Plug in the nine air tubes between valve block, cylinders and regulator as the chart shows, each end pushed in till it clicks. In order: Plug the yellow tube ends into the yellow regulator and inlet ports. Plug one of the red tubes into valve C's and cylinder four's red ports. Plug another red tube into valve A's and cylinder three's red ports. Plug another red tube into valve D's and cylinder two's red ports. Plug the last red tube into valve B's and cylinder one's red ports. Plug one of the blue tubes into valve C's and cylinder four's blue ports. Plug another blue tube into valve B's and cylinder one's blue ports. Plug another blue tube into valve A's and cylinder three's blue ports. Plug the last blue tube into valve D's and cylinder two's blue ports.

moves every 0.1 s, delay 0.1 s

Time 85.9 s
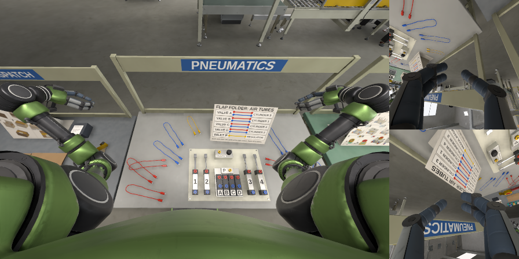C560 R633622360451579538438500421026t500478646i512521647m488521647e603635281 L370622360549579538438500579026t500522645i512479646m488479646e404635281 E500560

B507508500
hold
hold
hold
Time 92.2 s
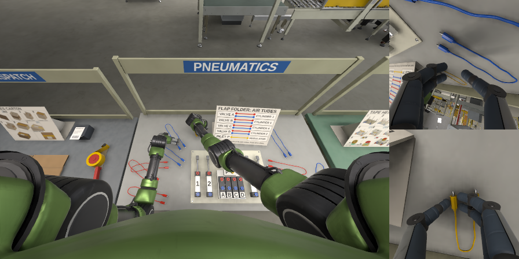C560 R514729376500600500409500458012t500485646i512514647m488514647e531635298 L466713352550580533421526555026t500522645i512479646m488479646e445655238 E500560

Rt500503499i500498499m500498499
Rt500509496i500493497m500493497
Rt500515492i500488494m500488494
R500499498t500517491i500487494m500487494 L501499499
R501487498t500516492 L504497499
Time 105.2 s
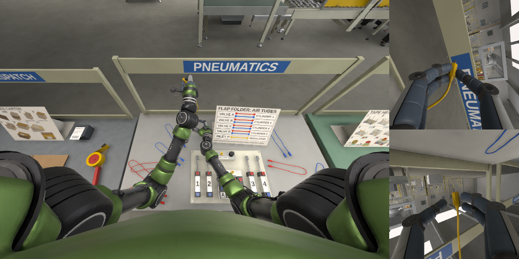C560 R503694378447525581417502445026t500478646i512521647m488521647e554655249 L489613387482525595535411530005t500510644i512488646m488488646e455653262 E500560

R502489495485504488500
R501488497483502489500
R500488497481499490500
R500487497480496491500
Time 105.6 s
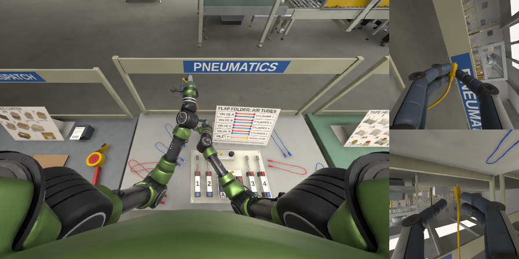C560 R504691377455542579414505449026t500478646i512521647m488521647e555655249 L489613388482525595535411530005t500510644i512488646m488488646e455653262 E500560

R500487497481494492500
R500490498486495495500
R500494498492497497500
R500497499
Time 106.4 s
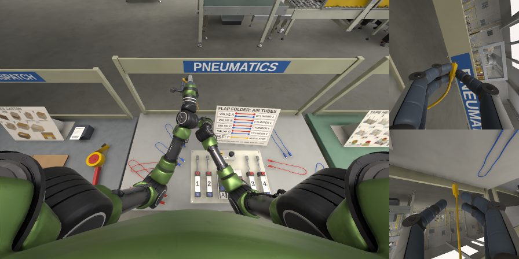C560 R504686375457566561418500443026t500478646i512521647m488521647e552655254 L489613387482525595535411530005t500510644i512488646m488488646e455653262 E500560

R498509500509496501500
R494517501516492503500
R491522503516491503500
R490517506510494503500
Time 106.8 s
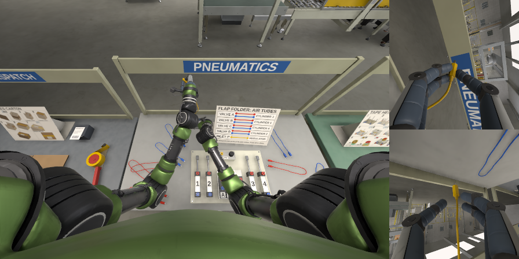C560 R504689376454561565420504440026t500478646i512521647m488521647e553655251 L489613387482525595535411530005t500510644i512488646m488488646e455653262 E500560

R493510506
R495505504502499501500
R498502501
hold
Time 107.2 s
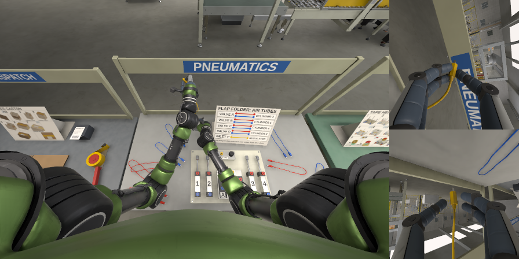C560 R501693378449554567423508436026t500478646i512521647m488521647e553655252 L489613388482525595535411530005t500510644i512488646m488488646e455653262 E500560

hold
hold
R500500500t500506500i500495500m500495500
R499501501501500500500
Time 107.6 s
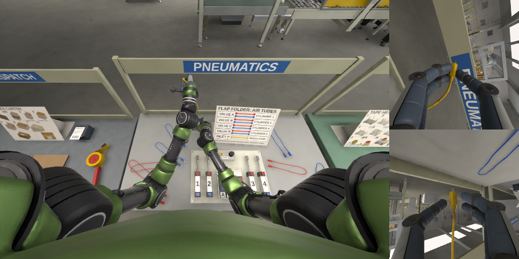C560 R501693378449553568424508436026t500478646i512521647m488521647e553655252 L489612387482525595535411530005t500510644i512488646m488488646e455653262 E500560

Ri500495500m500495500
Rt500506500i500495500m500495500
R499499499t500506500i500495500m500495500
Rt500506500i500495500m500495500
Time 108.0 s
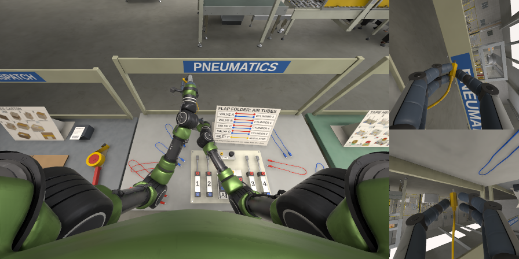C560 R500694379449553568424508436015t500484646i512516647m488516647e553655252 L489613387482525595535411530005t500510644i512488646m488488646e455653262 E500560

Rt500506500i500495500m500495500
Rt500502499i500499499m500499499
R500499499t500507496i500494497m500495497
Rt500513493i500489495m500490495
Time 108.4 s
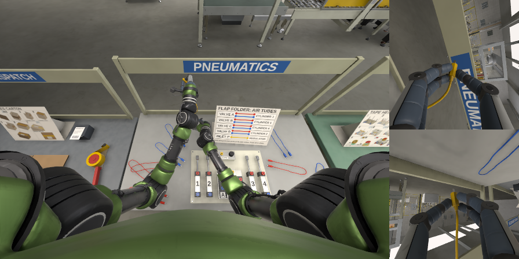C560 R500694379449553568424508436008t500488647i512513648m488513647e553655252 L489612387482525595535411530005t500510644i512488646m488488646e455653262 E500560

Rt500518491i500486494m500486494 B497497500
Rt500516492i500486494m500487495 B489490500
Rt500514493i500485494 B478479500
Rm500490496 B468469501
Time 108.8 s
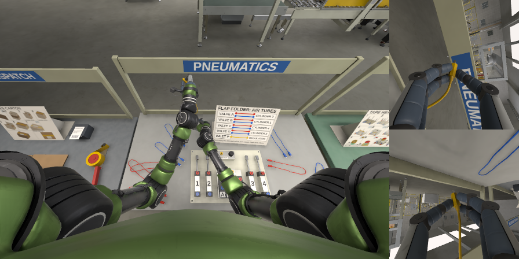C560 R501694378449553568424509436004t500491644i512513647m488510645e554655251 L490613387482525595534411530005t500510644i512488646m488488646e456653260 E500560

B461462501
B458459501
L502499498500499500500 B459460500
B464465500
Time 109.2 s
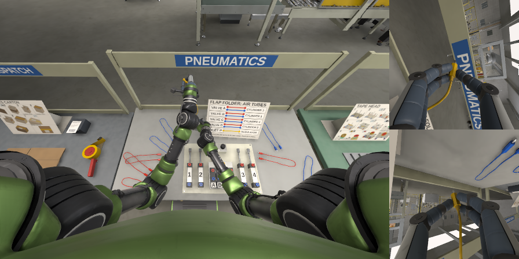C560 R501694378449553568424509436003t500491644i512513647m488510646e553655252 L490612387483525595535411529005t500510644i512488646m488488646e455653262 E500560

B473473500
B484484501
hold
Rt500513494i500484493
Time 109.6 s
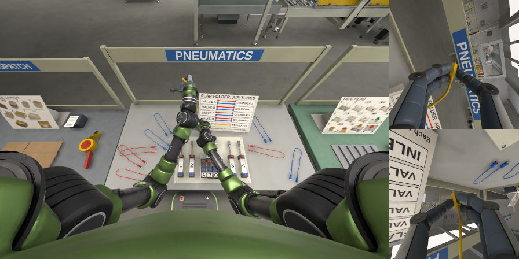C560 R499693380449552568424508436003t500491644i512513647m488510646e550655255 L488612388481525595535411530005t500510644i512488645m488488646e453653264 E500560

hold
hold
hold
hold
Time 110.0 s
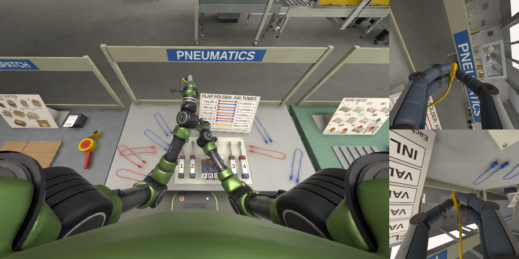C560 R501694378449553568424508436003t500491644i512513647m488510646e554655251 L490613387482525595534411530005t500510644i512488645m488488646e456653261 E500560

hold
hold
hold
R510496493492507507500 L505512497491497489500
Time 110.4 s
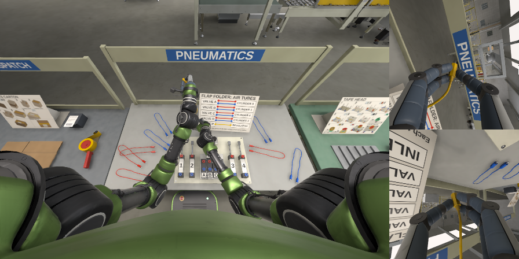C560 R500694379449553568424508436003t500491644i512513647m488510646e552655253 L489612388482525595534411530005t500510644i512488645m488488646e455653263 E500560

R523492484484513515500 L513523492481493479500
R532489477477517521500 L520531488473490473500
R534490475474516523500 L522533487470489473500
R533490476472514524500 L522534489468488475500
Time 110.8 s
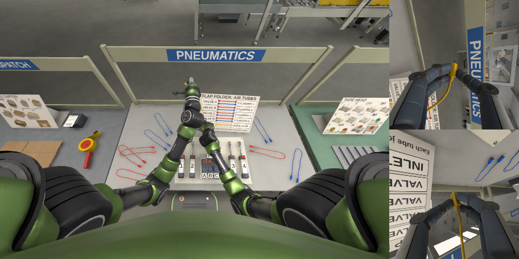C560 R507692374450556566416488446003t500491644i512513647m488510646e555655249 L493619385483544588515413547004t500510644i512488645m488488646e459652265 E500560

R533490478472511525500t500512495i500483492 L521534490466487477500
R532490479472508526500 L519533491464486480500
R532491479472505527500 L518532491462485483500
R532491479473502528500 L517531492461485487500
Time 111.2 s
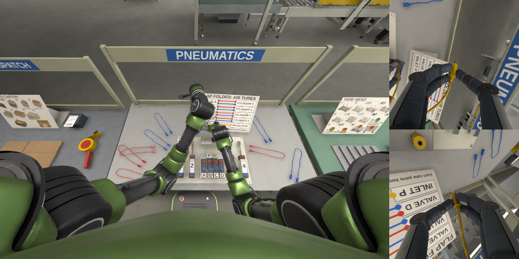C560 R518689367441560555420449470003t500491644i512513646m488510645e556655247 L500633382489579561483438577004t500510644i512488645m488488645e467648276 E500560

R532490478475500529500 L516529492460486491500
R536489476479499528500 L514526493460486496500
R540488472484499525500 L513525493461487500500
R547487465493502516500 L516532490466490503500
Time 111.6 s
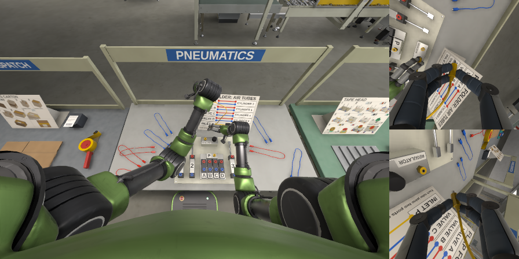C560 R529686359423551539442419491003t500491644i512513646m488510645e556655250 L506644378493598517462482591004t500510644i512488645m488488645e476637291 E500560

R550488456500506506500 L519541485474493504500
R544495446503508500500 L523554477484496503500
R530506440501506499500 L525563471
R503523445497498501500 L523570467498500500500
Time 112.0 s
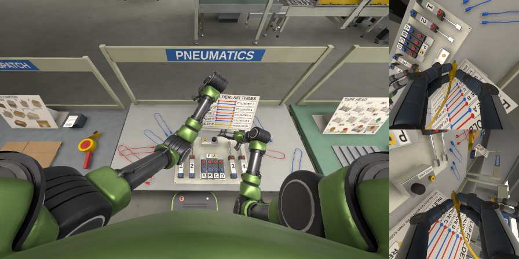C560 R545682344419542541453412498003t500491644i512513646m488510645e554655240 L513658373489598481453512587004t500510644i512488645m488488645e481629299 E500560

R480536456493491500500 L520571467501501499500
R470538471493492491500 L513568471504501494500
R474532482497497478500 L506561477508502487500
R482522489503501468500 L499544483514503478500
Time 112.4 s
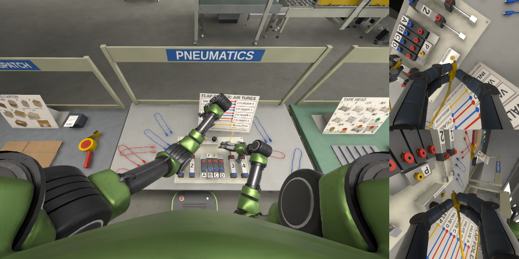C560 R543692329418545534452412500003t500491644i512513646m488510645e549654230 L521683363490598480453513587004t500510644i512489645m488489645e481635291 E500560

R488514491509502464500 L495526487518504470500
R491509492515500465500 L492516489520503464500
R492509493518498467500 L491514491519501461500
R492509495520494470500 L490515493516499461500
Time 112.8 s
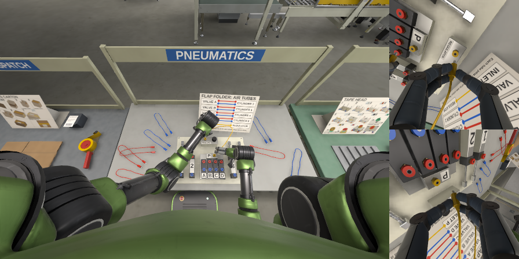C560 R539699326442571539421438496003t500491644i512513646m488510645e555650216 L521696358521598498461510591004t500510644i512489645m488489645e466649274 E500560

R493510497519492474500 L491514495513497464500
R495507498515493482500 L493510497509496474500
R497504499509495490500 L495505498505497484500
hold
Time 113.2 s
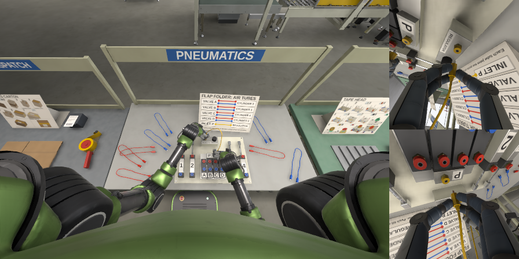C560 R537703325462576552407469478003t500491644i512513646m488510645e567647210 L520701357558580514463511592004t500510644i512489645m488489645e452654258 E500560

hold
hold
Rt500512495i500482492m500491497
hold
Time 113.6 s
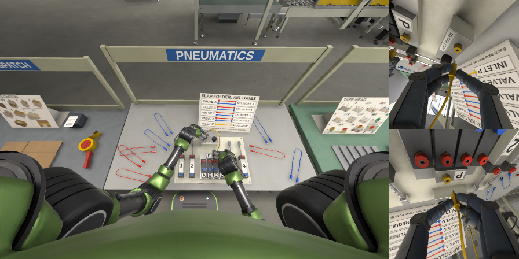C560 R537703325464576554407473475003t500491644i512513646m488510645e569647210 L519701357563576516462512592004t500510644i512489645m488489645e450655255 E500560

R500500498
R499500498
hold
hold
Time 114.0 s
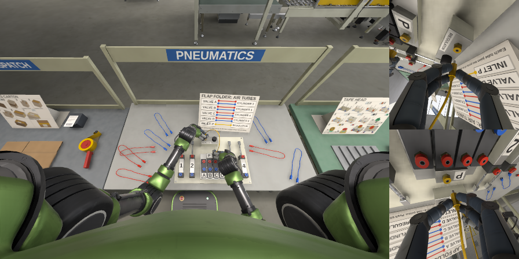C560 R537703325464576554407473475003t500490644i512512646m488509646e569647209 L519701357563576516462512592004t500510644i512489645m488489645e450655255 E500560

hold
R499504499500500496500 L500506499501500501500
R499507500499500493500 L500512499502500503500
R498510501498500491500 L501512499
R499510501498500491500 L501507499
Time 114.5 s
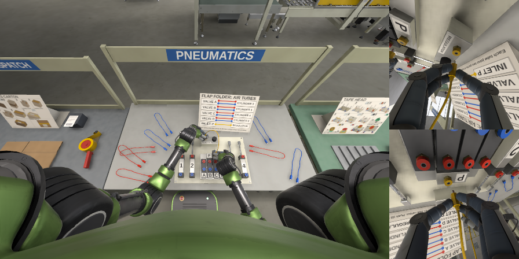C560 R537705325468578553406478476003t500490644i512512646m488509646e570647211 L519704357561577517462510592004t500510644i512489645m488489645e450655255 E500560

R499511500499500493500 L500506499
R499511500 L499507499
R499509499 L499508499
R500508499 L499508499
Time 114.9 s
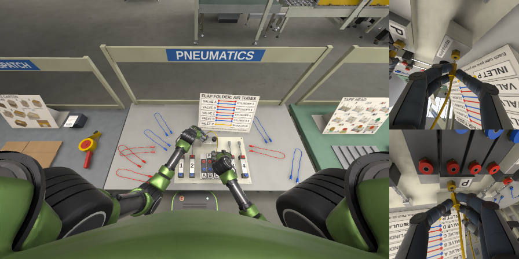C560 R536709325473581552404484476003t500490644i512512646m488509646e571648214 L519706357561578517462509592004t500510644i512489645m488489645e451655255 E500560

R500507499 L500507499
R500507500 L500507500
R500508500 L500508500
R500509500 L500509500
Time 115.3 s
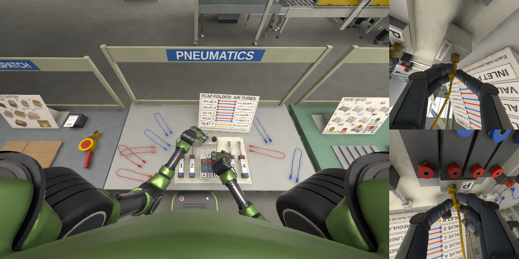C560 R537711326473581553404484476003t500490644i512512646m488509646e571649215 L519709357561577517462509592004t500510644i512489645m488489645e451655256 E500560

R500510500 L500510500
R500512500 L500512500
R501513501 L500513500
R501513502 L500514500
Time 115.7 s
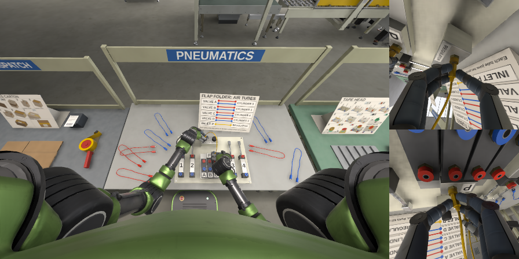C560 R537713327473581553404484476003t500491644i512512646m488509646e571649217 L519710358561577518462509592004t500510644i512489645m488489645e451655258 E500560

Rt500515493i500487495m500491495 L501511501
R500510500
L500510500t500486493i500511497m500510496
hold
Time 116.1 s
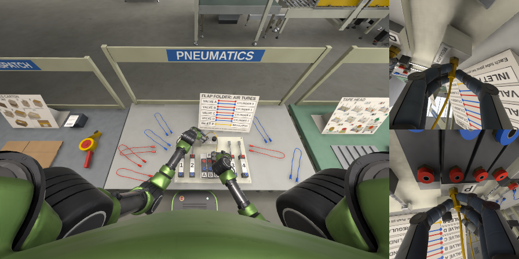C560 R537714327473580553404484476002t500491644i512513646m488508645e570649217 L520711359561577518462509592004t500509644i512488644m488489645e452654258 E500560

R500509500
Rt500513494i500487496m500491496 Lt500487494i500511497
R500507500t500506497i500493498m500496498 L500508500t500494498i500505499m500505499
R500505500t500499500i500499500m500500501 L500506500t500501500i500501500m500501500
R500504500t500498500i500501500m500502500 L500504500t500502500i500499500m500499500
